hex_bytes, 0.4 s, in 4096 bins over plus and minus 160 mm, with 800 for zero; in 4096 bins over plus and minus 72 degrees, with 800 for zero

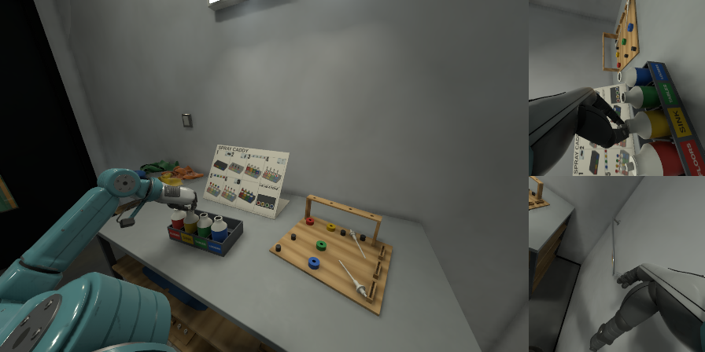R 405 141 -315, 0 100 0, 82 0 57, 96, tips 15 -12 123, 21 106 124, 4 106 125. L -251 312 526, -8 76 65, -97 8 -22, 0, tips 16 -35 124, 17 -55 126, 7 -45 63. Base. Head 55 21. Camera 452, 0 35 94, 100 0 0

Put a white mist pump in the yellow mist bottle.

800800800800800800000800800800800800800800800800800800800800800800E917FB86C8087F17827FB80080181A800800800800800
